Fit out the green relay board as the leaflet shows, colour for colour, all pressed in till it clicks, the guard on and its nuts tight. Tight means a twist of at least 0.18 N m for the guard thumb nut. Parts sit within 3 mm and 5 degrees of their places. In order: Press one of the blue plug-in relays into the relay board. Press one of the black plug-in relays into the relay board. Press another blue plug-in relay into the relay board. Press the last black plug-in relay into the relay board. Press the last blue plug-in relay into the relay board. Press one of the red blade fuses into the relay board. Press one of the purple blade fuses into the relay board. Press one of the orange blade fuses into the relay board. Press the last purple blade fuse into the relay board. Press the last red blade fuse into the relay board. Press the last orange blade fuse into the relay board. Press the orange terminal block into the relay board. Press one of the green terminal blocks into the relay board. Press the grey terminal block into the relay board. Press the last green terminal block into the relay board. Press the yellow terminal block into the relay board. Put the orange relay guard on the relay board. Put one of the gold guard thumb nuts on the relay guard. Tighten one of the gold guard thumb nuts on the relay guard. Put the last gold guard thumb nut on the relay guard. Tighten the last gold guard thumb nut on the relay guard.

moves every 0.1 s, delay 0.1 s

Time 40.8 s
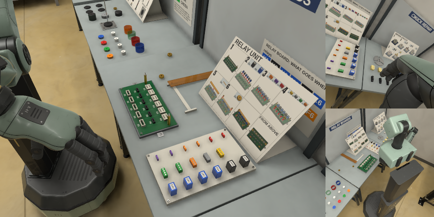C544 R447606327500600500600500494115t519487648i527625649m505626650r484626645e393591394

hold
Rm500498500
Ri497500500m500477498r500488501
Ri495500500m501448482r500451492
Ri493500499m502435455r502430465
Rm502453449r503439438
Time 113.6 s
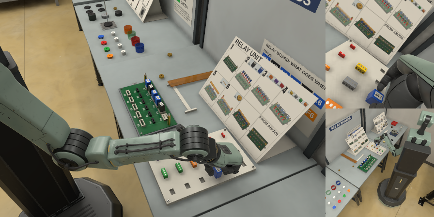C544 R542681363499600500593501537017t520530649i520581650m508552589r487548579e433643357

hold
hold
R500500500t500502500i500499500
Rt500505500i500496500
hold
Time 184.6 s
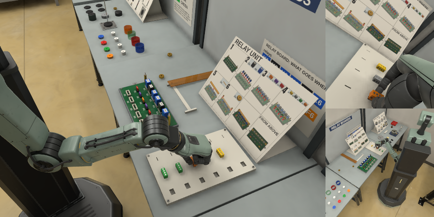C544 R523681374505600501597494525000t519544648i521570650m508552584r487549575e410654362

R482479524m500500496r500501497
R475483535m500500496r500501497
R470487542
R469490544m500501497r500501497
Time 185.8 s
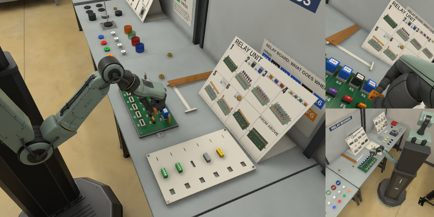C544 R486668426506600501597494525000t519544648i521570650m509554576r487552567e394657372

R469501544
R468502544
R469502544
R469504544501500501500
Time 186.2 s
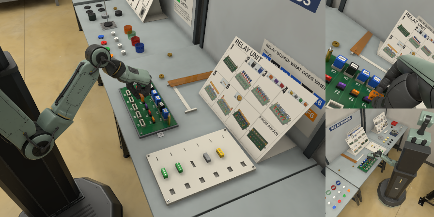C544 R472669446506600501597494525000t519544648i521570650m509554576r487552567e392656376

R470508543
R471512541
R477515532
R487517518
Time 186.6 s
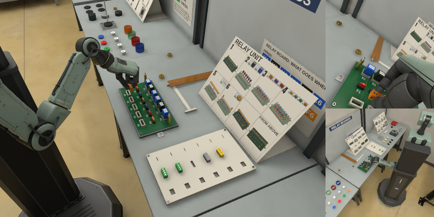C544 R459673465505600501597495525000t519544648i521570650m509554576r487552567e392655383

R495514508
hold
R500501500
hold
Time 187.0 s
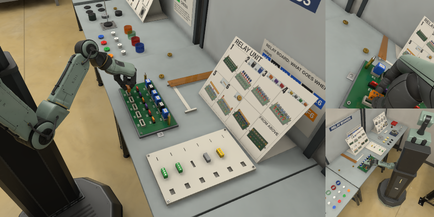C544 R457678468505600502597495525000t519544648i521570650m509554576r487552567e391655384

hold
R498501500501499498500t505529488
R497503499501497497500
R498505499
R499506500
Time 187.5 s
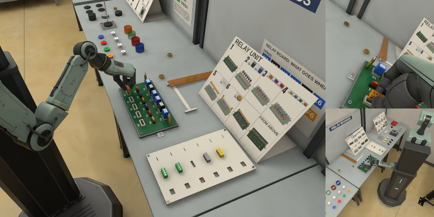C544 R457678468507600503596492527000t519544648i522570650m509554576r487552567e390656382

R500507500
R500508500
R500508500
R500507500
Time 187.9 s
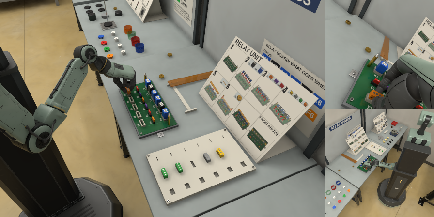C544 R457681468507600503596492527000t519544648i522570650m509554576r487552567e389656381

R500509500
R500511500
R500507500
R500502500
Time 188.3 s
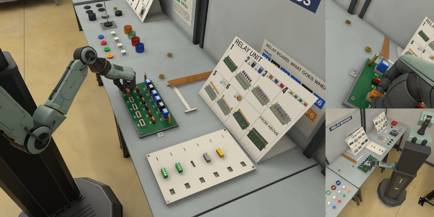C544 R457683468508600504596491527000t519544648i522570649m509554576r487552567e389656381

R500499500
R500498500
R500497500
hold
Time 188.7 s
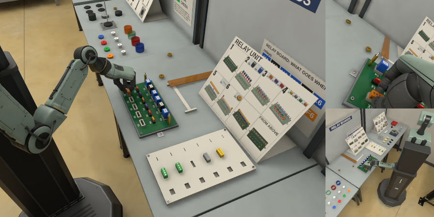C544 R457682468507600503596492527000t520544648i522570649m509554576r487552567e389656381

hold
Rt501515495i502486495
Rt500501500i500500501
Rt500499500i500501500
hold
Rt500500499i500500499
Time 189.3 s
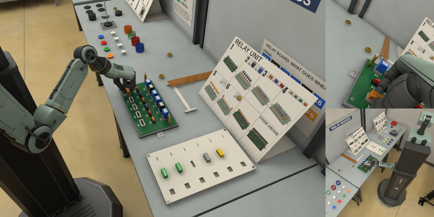C544 R457682468507600503596492527003t519541649i521572650m509554576r487552567e389656381

Rt501500499i500501499
Rt500496500i499505500m500500501r500500501
Rt501492500i499507500m500501504r500498505
Rt500493500m500498508r500498506
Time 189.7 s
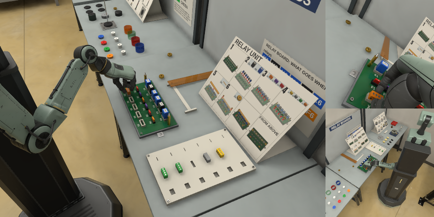C544 R457681468507600503596492527006t519539648i521575650m509554576r487552567e389656381

Rt500497500i499502500m499498509r500499506
R500497500i500499500r500499507
R500490500m499501504r500499506
R501484495m500500503r500498505
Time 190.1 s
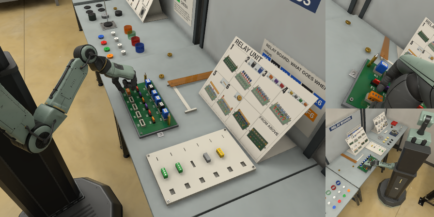C544 R457681468507600503596492527012t519534648i520579650m508552585r487550575e389656381

R505480487m500500503
R510481475
R515485462m500500502
R518490455m500500501
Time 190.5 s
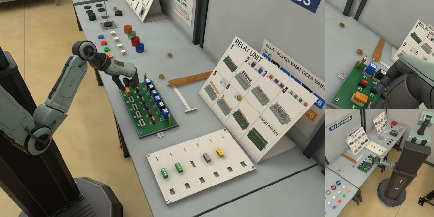C544 R460672460507600503596492527012t519534648i521578650m508552589r487548580e389656380

R519493453
R519495453
R519496453499501500500
R520497452
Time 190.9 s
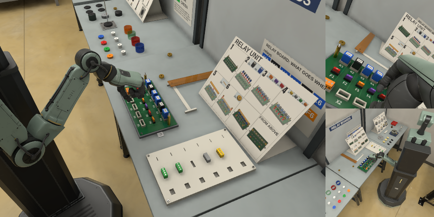C544 R468669439507600504596492527011t519534648i521578650m508552589r487548580e386658370

R520498452
R519500452499500501500
R519500453
R519501453499501500500
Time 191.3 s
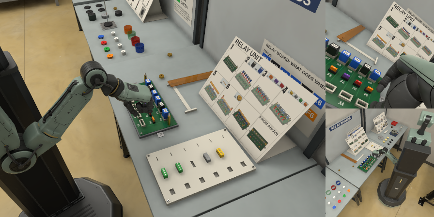C544 R476669417506600503596494527011t519534648i521578650m508552589r487548580e383658365

R519502453
R519503453
R519503452
R520504452498501500500
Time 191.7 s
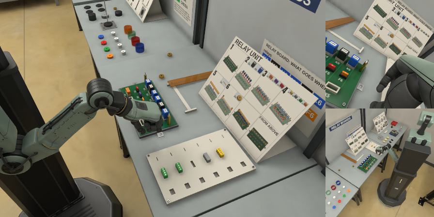C544 R484670396505600503596494527011t519534648i521578650m508552589r487548580e382658364

R520506453
R519508454
R518510454
R516514460
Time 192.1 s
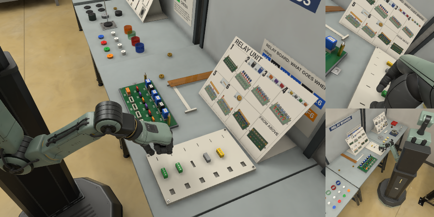C544 R493672375505600502596494526011t519534648i521578650m508552589r487548580e386658363

R512519471
R507521483
R502521493
R500515499
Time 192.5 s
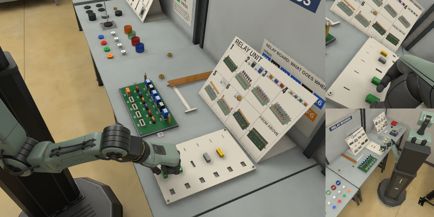C544 R497680363505600502596495526011t519534648i521578650m508552589r487548580e388658362

R500507501
hold
hold
hold
Rt500503500i500498500
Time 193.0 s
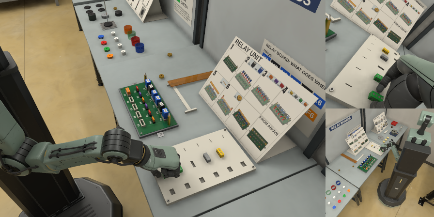C544 R497684363505600501596494526011t519534648i521578650m508552589r487548580e387658362

Rt500504500i500497500
R500500500500500501500t500504500
Rt500504500i500497500
Rt500503500i500497500
Rt500503500i500497500
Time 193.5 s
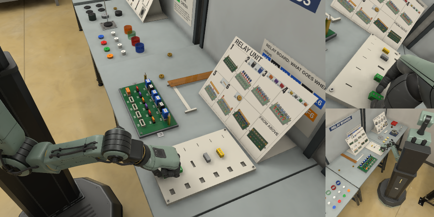C544 R497684363505600501596495526006t520539648i521575650m508552589r487548580e387658362

Rt500504500i501496500
hold
Rt500499500i500501500
Rt501510497i501491497m500500498r500500499
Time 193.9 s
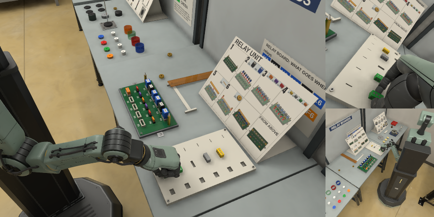C544 R497684363505600501596495526002t520541649i522572650m508552589r487548580e387658362

Rt502521492i503480492m500500496r500500496
Rt503529488i505472488
R500496500m500500496r500500496
R500490500m500500496r500500497
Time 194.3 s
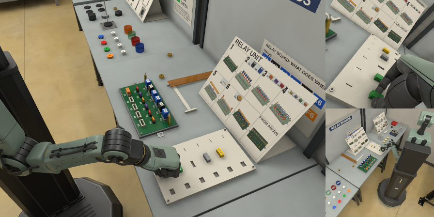C544 R497684363505600501596495526000t520543648i522570649m508553586r487548576e387658362

R498484505m500500496r500500497
R494479514m500500496r500501497
R489479526t504527489m500500496r500501497
R485482539
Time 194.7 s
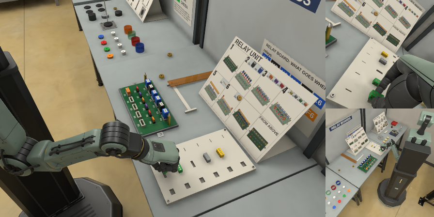C544 R496677366505600501596495526000t519544648i522570649m508553582r487548573e388658362

R482486547m500500497r500501497
R480490549501500500500m500501497
R480492548501500499500
R481494548m500501498r500501498
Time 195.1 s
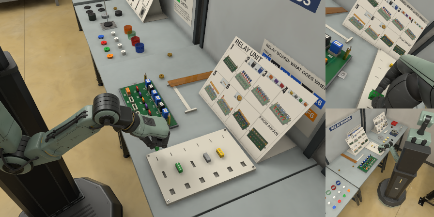C544 R489671385505600501597495526000t519544648i522570649m508553578r487550569e384658364

R481496549
R481496550
R480497550
R480499549
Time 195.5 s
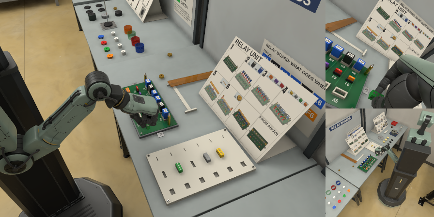C544 R480669407506600501596494526000t519544648i522570649m508554576r487551567e382658364

R480500549
R481501549502499500500
R481503549
R481505549
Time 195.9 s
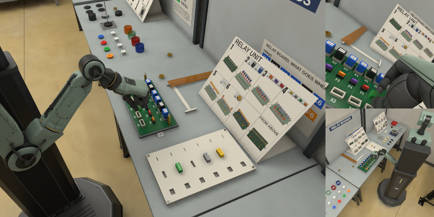C544 R473668427506600501596494526000t519544648i522570649m508554576r487551567e385658368

R481507548
R482512544
R486516534501500500500
R492518520
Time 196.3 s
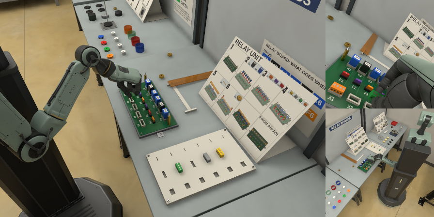C544 R464672451507600502596493526000t519544648i522570649m508554576r487551567e388657375

R497514508
R499506501
R500501500
R500500500
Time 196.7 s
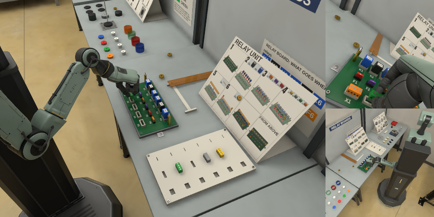C544 R461678457507600502596493526000t519544648i522570649m508554576r487551567e388657376

hold
hold
R499502499501499499500
R499504500
R499506500
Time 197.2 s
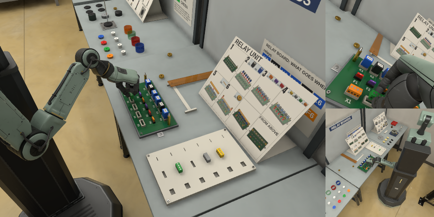C544 R461678457507600503596493526000t519544648i522570649m508554576r487551567e388657375

R499507500
R500507500
R500507500
R500508500
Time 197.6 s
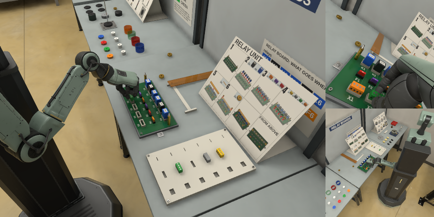C544 R461681457508600504596492527000t519544648i522570649m508554576r487551567e387657374

R500508500
R500510500
R500509500
R500504500
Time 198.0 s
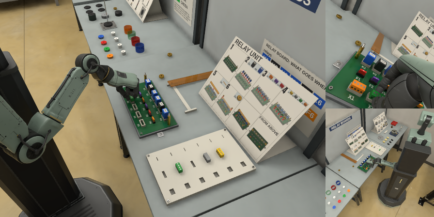C544 R461682456508600504596491527000t519544648i522570649m508554576r487551567e386657373

R500500500
R500498501
R500498501
hold
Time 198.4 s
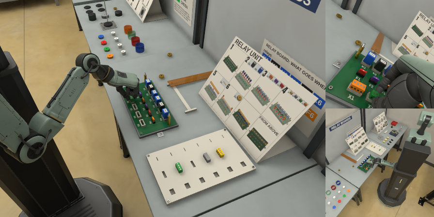C544 R461682456507600504596492527000t519544648i522570649m508554576r487551567e386657373

hold
Rt501514495i502486495
R500498500t500501500i500500501
Rt500499500i500501500
hold
Rt500500499i500500499
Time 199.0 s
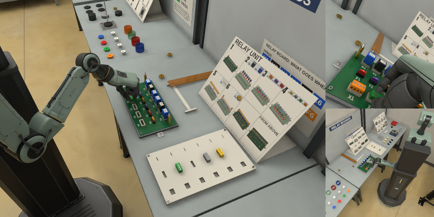C544 R461682457508600504596492527002t519542648i521572650m508554576r487551567e387657373

Rt501500499i500501499
Rt501496500i500504500m500500501r500500501
Rt501493500i499507500m500500502r500498506
Rt500493501i499505501m500498508r500497508
